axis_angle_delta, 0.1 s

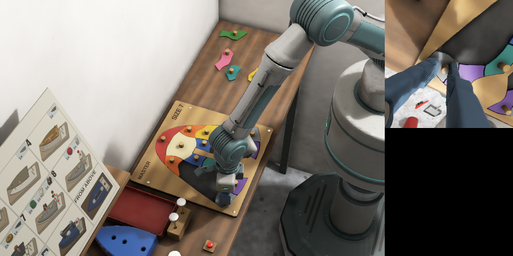R 366 431 25, 4 -5 -100, 30 -95 6, 20. Camera 76 1197 1336, 28 -56 -78, -92 -39 -5

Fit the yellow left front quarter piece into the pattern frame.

position: 0.0 -0.2 0.1; rotation: 0.85 -0.52 0.11 0.1; gripper: 2.8
